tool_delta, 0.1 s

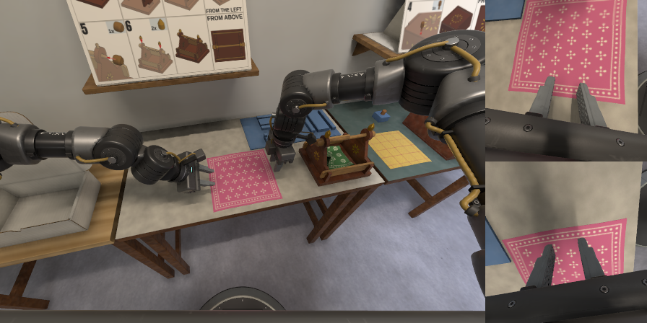R 113 526 431, -5 100 7, 23 8 -97, 34. L -106 524 371, 52 77 37, 13 36 -93, 33. Base. Head 0 50. Camera 598, 0 77 64, 100 0 0

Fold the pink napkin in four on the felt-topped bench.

R489491526495499500500 L494495511490497490500 B500500500
